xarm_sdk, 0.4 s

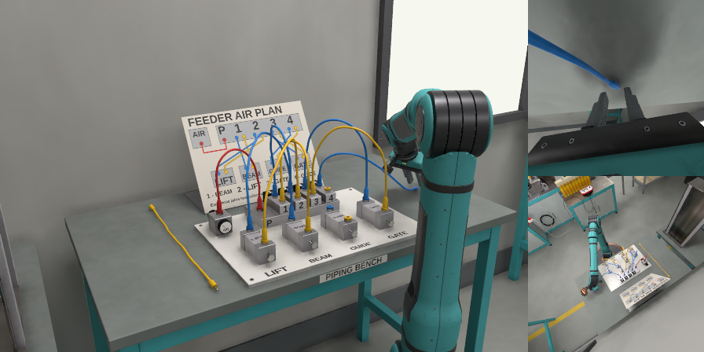R 569 -289 38, 23 -47 -85, 90 45 0, 29. Camera -724 596 623, 90 -27 -35, -29 -96 -3
arm.set_servo_cartesian([568.7, -289.0, 37.8, 179.9, 31.4, 116.4])
arm.set_gripper_position(225)

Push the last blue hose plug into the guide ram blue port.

arm.set_servo_cartesian([568.2, -289.7, 20.6, 179.9, 31.3, 116.5])
